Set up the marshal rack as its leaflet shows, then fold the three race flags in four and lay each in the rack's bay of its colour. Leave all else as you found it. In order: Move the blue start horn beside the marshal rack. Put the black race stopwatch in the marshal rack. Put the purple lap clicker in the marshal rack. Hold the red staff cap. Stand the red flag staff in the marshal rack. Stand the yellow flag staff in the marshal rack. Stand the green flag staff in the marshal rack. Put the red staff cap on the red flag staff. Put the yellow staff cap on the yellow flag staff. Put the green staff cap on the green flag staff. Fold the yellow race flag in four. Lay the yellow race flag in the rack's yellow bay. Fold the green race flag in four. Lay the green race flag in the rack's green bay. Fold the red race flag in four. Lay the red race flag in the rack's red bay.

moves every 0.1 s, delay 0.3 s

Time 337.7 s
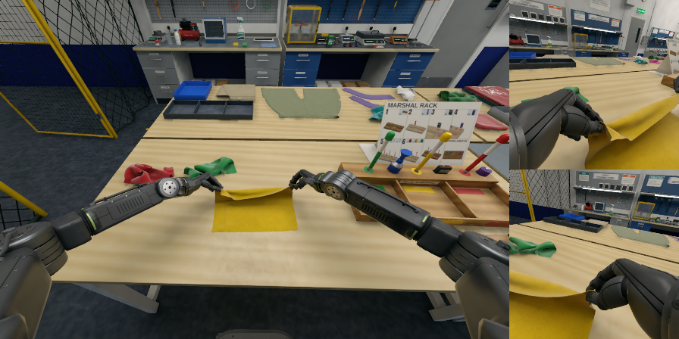C546 R534637364446584507502493600000t512537604i518546605m503545604r489540602l477542592e603591277 L464639364570572499490508401000t513464605i518456606m502459606r489462602l477461592e392584282 E500545

R499506471507500496500 L501507468509501507500e494528465
R498508471507500496500 L499511471509501508500
R499510472507501495500 L499513474509501508500
R500513472507501495500 L499515476509501509500
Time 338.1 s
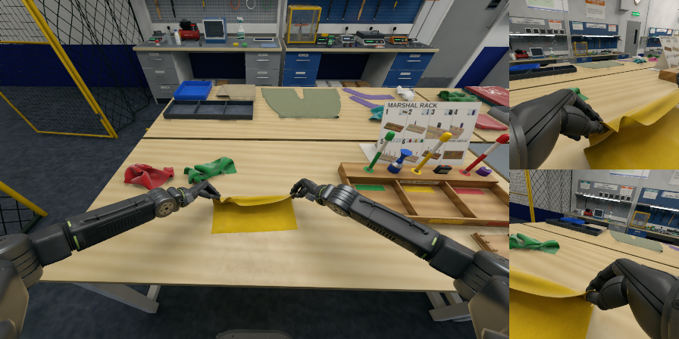C546 R534638355449585514502485599000t512537604i518546605m503545604r489540602l477542592e606594269 L463641355564576506489517402000t513464605i518456606m502459606r489462602l477461592e388588272 E500545

R501515473507501495500 L500515477509500510500
R500516475507501495500e499513477 L500516478509499512500
R499517476506502494500 L500518480509499513500
R498519478506502493500 L500517484508499512500
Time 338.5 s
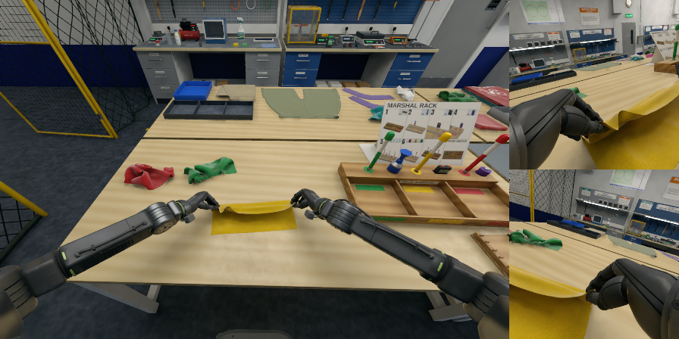C546 R534642347453586521502477597000t512537604i518546605m503545604r489540602l477542592e607599261 L463645347557581513486526404000t513464605i518456606m502459606r489462602l477461592e388596263 E500545

R498521480506503492500 L500514488507499509500
R498519484506503492500 L500508493504499506500
R497516488505502494500 L500504496
R498510492503501496500
